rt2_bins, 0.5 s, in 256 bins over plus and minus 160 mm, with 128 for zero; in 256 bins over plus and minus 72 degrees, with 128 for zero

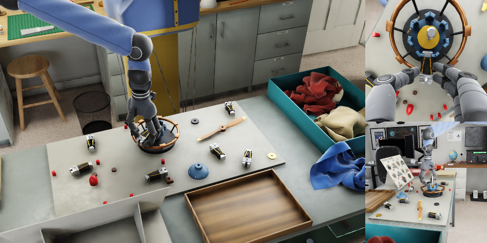R 741 -283 89, 3 -4 -100, 79 61 0, 30, tips 0 -26 176, 15 26 178, -15 27 178. Base. Camera 1807 -509 1014, -74 26 -62, 35 94 -1

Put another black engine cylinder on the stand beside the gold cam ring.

0 129 130 155 128 128 128 200 128 126 128 128 129 128 128 128 128 128 128 128
